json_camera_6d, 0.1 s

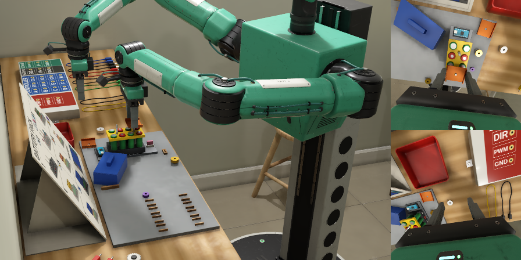R -370 -122 1894, -3 89 46, -24 -45 86, 58. L -189 -30 1767, -3 88 47, -30 -46 84, 47. Camera 1767, 3 -89 -46
{"right": {"position": [-0.370, -0.122, 1.894], "rotation": [-0.971, 0.083, -0.223, -0.236, -0.454, 0.860], "gripper": 0.058}, "left": {"position": [-0.189, -0.030, 1.767], "rotation": [-0.952, 0.115, -0.284, -0.304, -0.456, 0.836], "gripper": 0.047}}

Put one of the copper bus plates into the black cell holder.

{"right": {"position": [-0.370, -0.122, 1.895], "rotation": [-0.971, 0.083, -0.223, -0.236, -0.454, 0.859], "gripper": 0.058}, "left": {"position": [-0.189, -0.025, 1.770], "rotation": [-0.952, 0.116, -0.284, -0.305, -0.457, 0.836], "gripper": 0.044}}
